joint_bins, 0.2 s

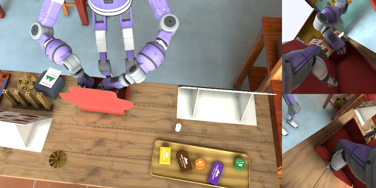R joints 58 36 -45 98 51 -80 -53, 490 -172 820, 22 -40 -89, 6 92 -40, 0, tips 17 37 123, 16 57 124, 7 45 63, -10 44 56. L joints 92 25 -85 67 127 -45 -84, 563 -36 901, 16 -33 -93, 12 94 -32, 55, tips 15 2 125, 15 -93 126, 6 -44 75, -10 -40 66. Torso joints 455. Base. Camera 1271 105 2142, -48 2 -88, 8 100 -2

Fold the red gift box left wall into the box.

128 128 128 128 128 128 128 0 127 124 130 127 131 131 128 128 128 128 128 128 124 108 131 118 125 139 138 111 128 123 122 129 132 121 128 128 128 128 128 128 128 128 128 128
